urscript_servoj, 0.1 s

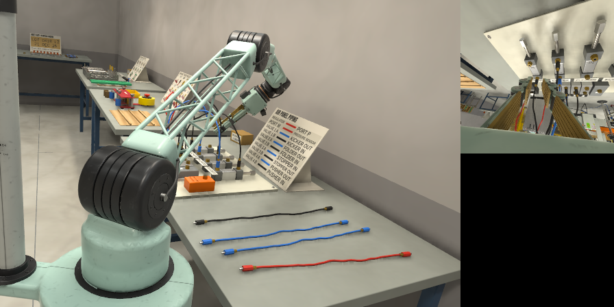R joints 20 61 48 40 89 56, 1014 -130 156, -1 68 -73, -99 -9 -7, 30. Torso joints 19. Base. Camera -617 -176 534, 96 -1 -29, 3 -99 13
servoj([0.3505, 1.0713, 0.8417, 0.6919, 1.5521, 0.9758])
rq_move(212)
set_torso([0.019])
set_base([0.000, 0.000, 0.0000])

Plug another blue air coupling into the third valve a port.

servoj([0.4052, 1.0375, 0.8894, 0.6720, 1.5398, 0.9189])
set_base([0.000, 0.000, 0.0002])
